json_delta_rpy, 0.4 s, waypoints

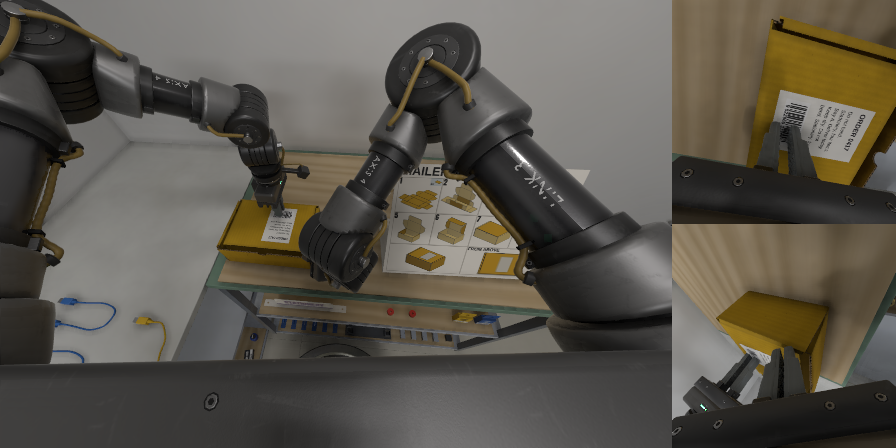R 406 58 112, 57 42 -70, -79 7 -61, 3. L 532 152 106, 0 0 -100, -99 12 0, 11. Base. Head -1 54. Camera 121 -2 606, 58 -1 -81, -2 -100 0

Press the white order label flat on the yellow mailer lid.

{"right": {"position": {"x": 1.1, "y": 0.8, "z": -1.3}, "rotation": {"roll": 0.0, "pitch": 0.1, "yaw": 0.0}, "grip": 0.06}, "left": {"position": {"x": -1.5, "y": -17.2, "z": 2.0}, "rotation": {"roll": 0.1, "pitch": 0.3, "yaw": 0.0}}}
